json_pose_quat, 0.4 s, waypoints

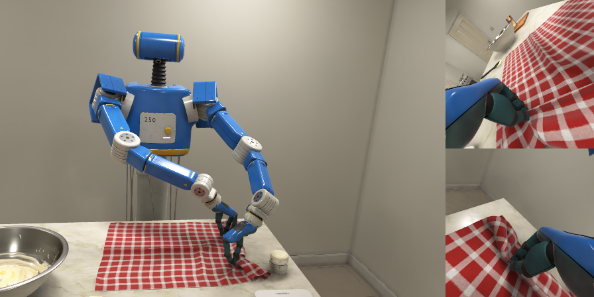R 487 249 19, 0 0 -100, 0 100 0, 0, tips 16 36 125, 22 48 125, 6 50 125. L 687 226 19, 5 0 -100, -29 96 -2, 0, tips 16 -39 125, 21 -50 126, 4 -46 125. Base. Camera 1777 -112 672, -94 24 -23, 22 97 8
{"right": {"position": [0.487, 0.249, 0.019], "rotation": [0.002, -0.001, -1.000, -0.002], "gripper": 0.000, "thumb": [0.016, 0.036, 0.125], "index": [0.022, 0.048, 0.125], "middle": [0.006, 0.050, 0.125]}, "left": {"position": [0.687, 0.226, 0.019], "rotation": [0.027, -0.147, 0.989, -0.004], "gripper": 0.000, "thumb": [0.016, -0.039, 0.125], "index": [0.021, -0.050, 0.126], "middle": [0.004, -0.046, 0.125]}, "base": [0.000, 0.000, 0.000]}

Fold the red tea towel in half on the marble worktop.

{"right": {"position": [0.485, 0.254, 0.068], "rotation": [0.000, -0.001, -0.998, -0.068], "thumb": [0.020, 0.073, 0.106], "index": [0.018, 0.025, 0.112], "middle": [0.005, 0.038, 0.118]}, "left": {"position": [0.687, 0.231, 0.067], "rotation": [0.036, -0.149, 0.986, 0.061], "thumb": [0.020, -0.077, 0.105], "index": [0.018, -0.026, 0.113], "middle": [0.005, -0.034, 0.118]}}
